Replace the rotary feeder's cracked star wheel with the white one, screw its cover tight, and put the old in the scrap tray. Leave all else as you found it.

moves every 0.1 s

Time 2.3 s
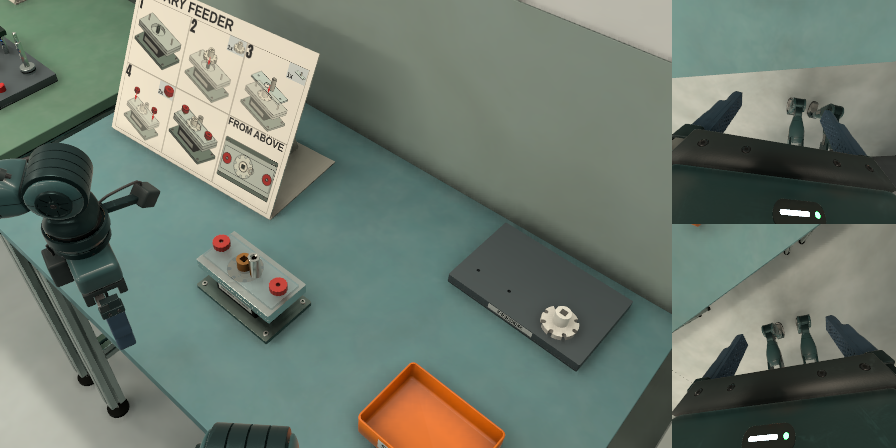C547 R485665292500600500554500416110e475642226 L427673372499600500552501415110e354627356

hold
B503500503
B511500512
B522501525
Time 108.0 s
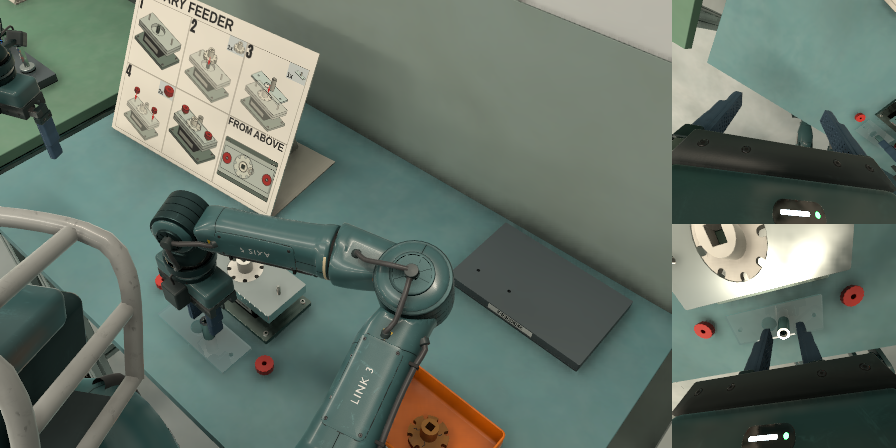C547 R451712390500600500576500435034e520650362 L372677452499600499594501467110e336632387

R500512500
R500507500
hold
hold
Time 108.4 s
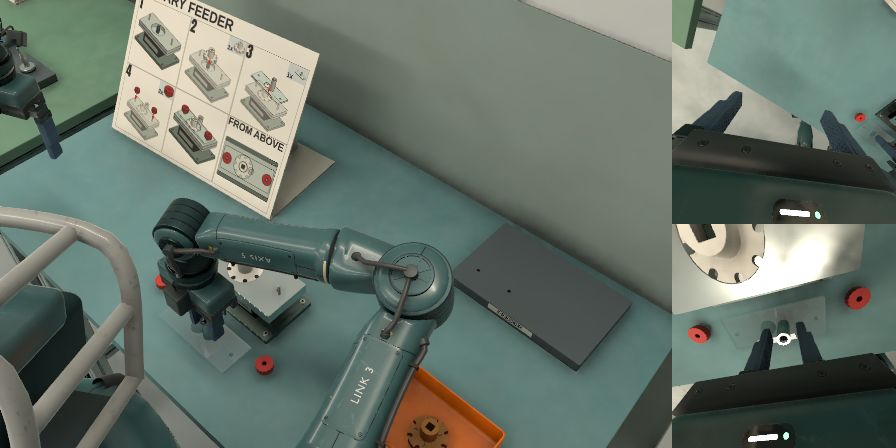C547 R451714390500600500576500435034e520652363 L372677452499600499594501467110e336632387

R500500500500500500475
hold
hold
hold
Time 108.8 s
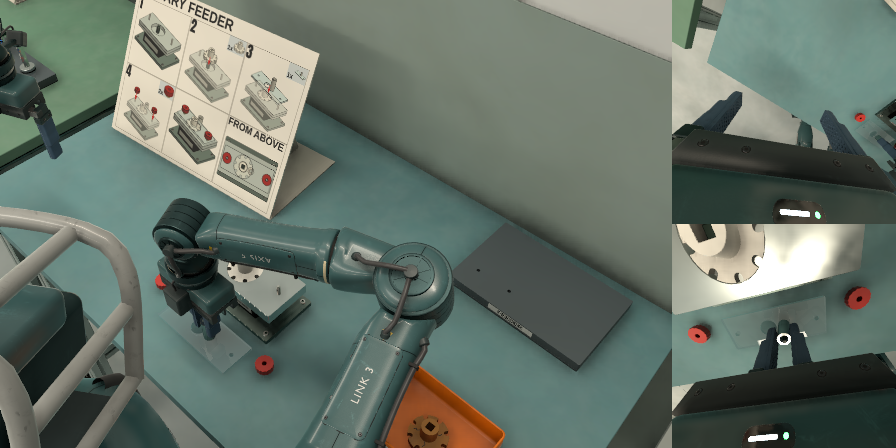C547 R451714390500600500576500435017e520652363 L372677452499600499594501467110e336632387

hold
hold
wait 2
R500494500
R500487500
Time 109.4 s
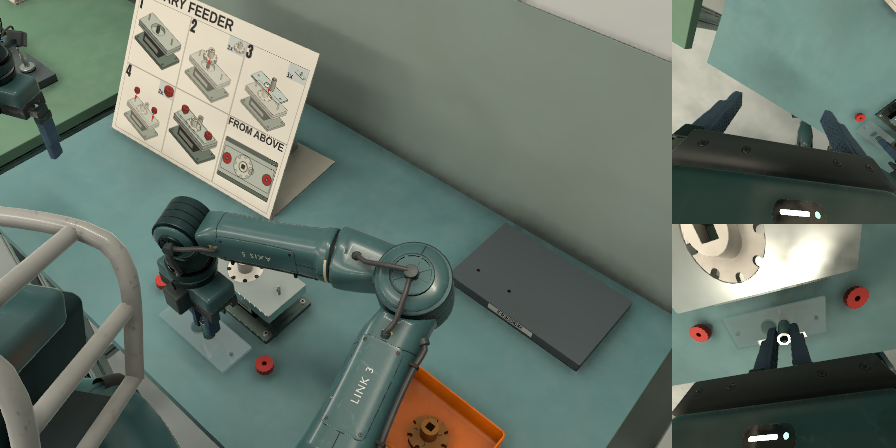C547 R451712390500600500576500435017e520652363 L372677452499600499594501467110e336632387

R499476500
R499466500
R500457500e496478492
R502452501
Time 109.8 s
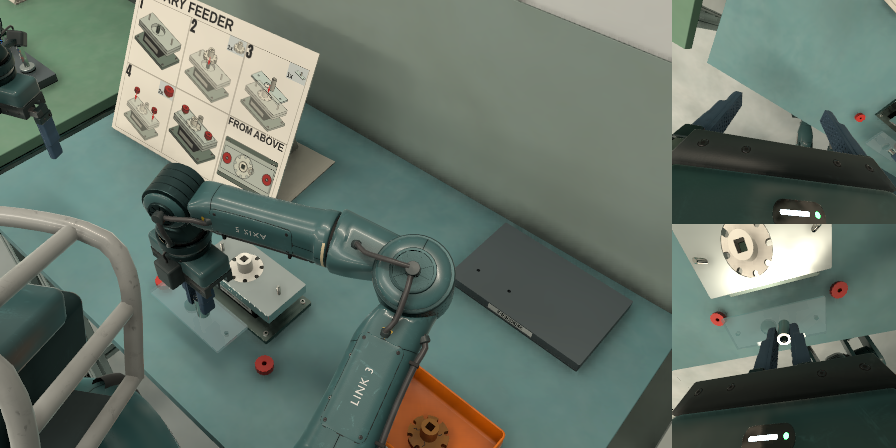C547 R451697390500600500576500435017e519645360 L372677452499600499594501467110e336632387

R511459511
R522471523
R531485531
R534496533
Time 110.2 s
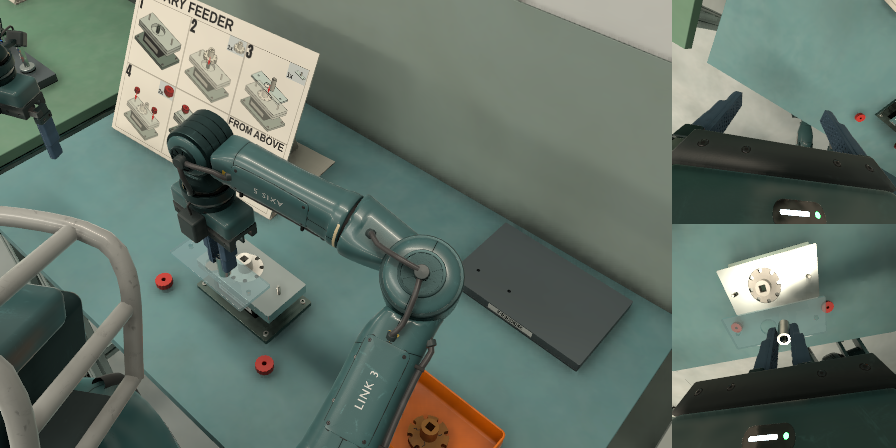C547 R459686398499600500576500436017e520642358 L372677452499600499594501467110e336632387

R529504528
R520508520
R510510511
R503509504
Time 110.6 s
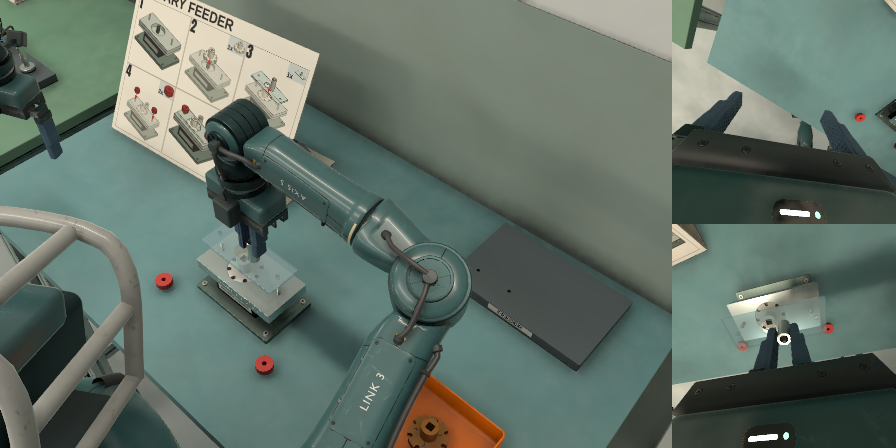C547 R469689407500600500576500435017e523646358 L372677452499600499594501467110e336632387

R500506501
R500504500
R500502500
R500501500
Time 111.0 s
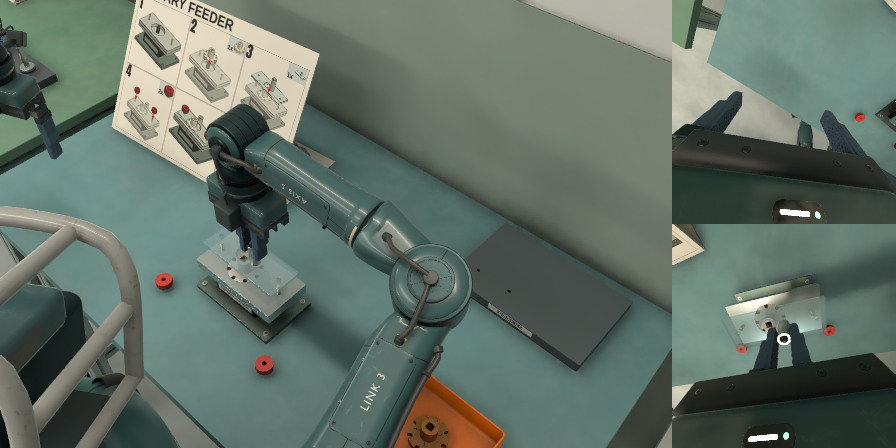C547 R469691408500600500576500435017e523647359 L372677452499600499594501467110e336632387

hold
hold
R500500500
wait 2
R499501500
R499503500500499500500
R499504500
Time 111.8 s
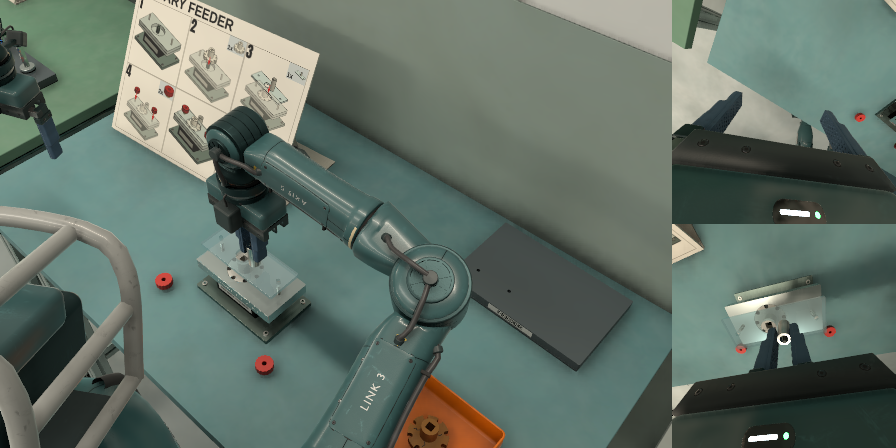C547 R469692408500600500577500436017e523647359 L372677452499600499594501467110e336632387

R499504500
R499505500
R500505500
R500505500
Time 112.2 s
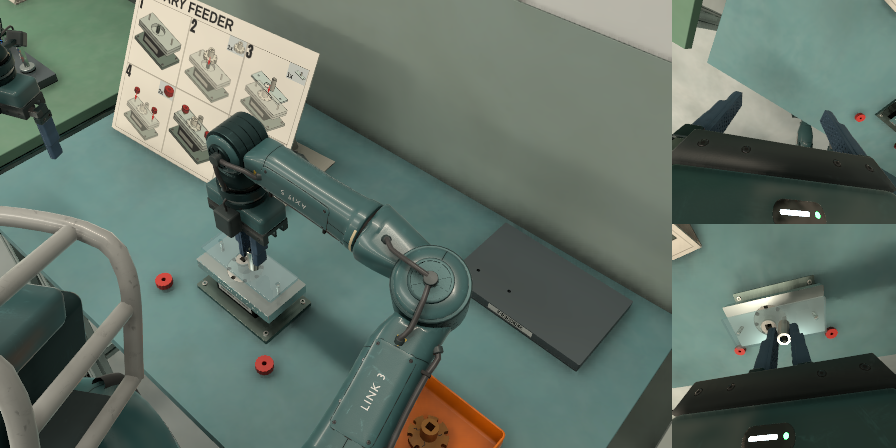C547 R468694408500600500577500436017e524648359 L372677452499600499594501467110e336632387

R500505500e500499499
R500505500
R500505500
R500505500
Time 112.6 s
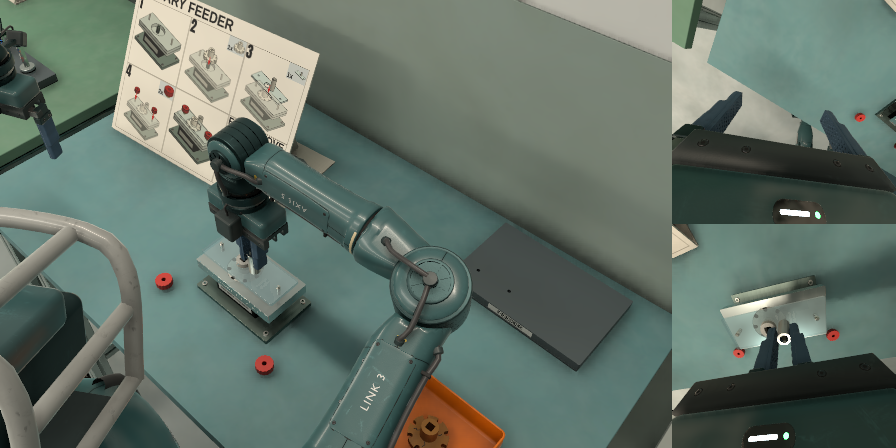C547 R468696408500600500577500436017e524649359 L372677452499600499594501467110e336632387

R500505500
R500505500
R500505500
R500504500
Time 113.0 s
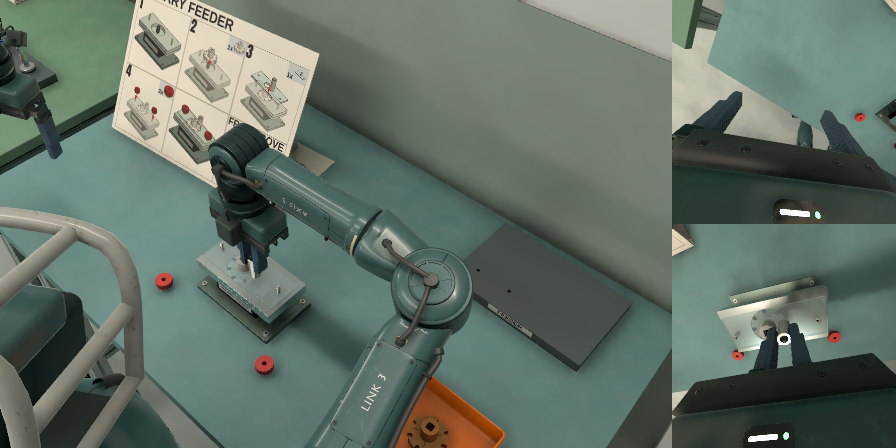C547 R468698408500600500577500436017e524650359 L372677452499600499594501467110e336632387

hold
hold
R500500500
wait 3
R500500500500500500517
hold
hold
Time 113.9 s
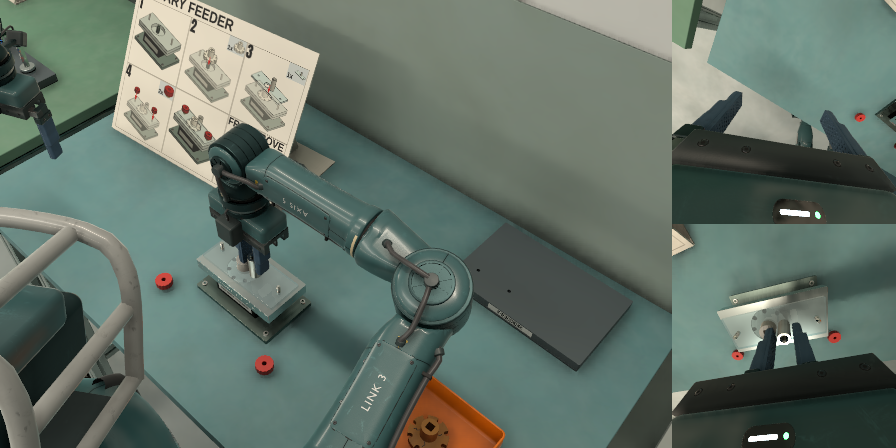C547 R468698408500600500577500436024e524650359 L372677452499600499594501467110e336632387

hold
R500498500
R500492500
R497485501500498500508
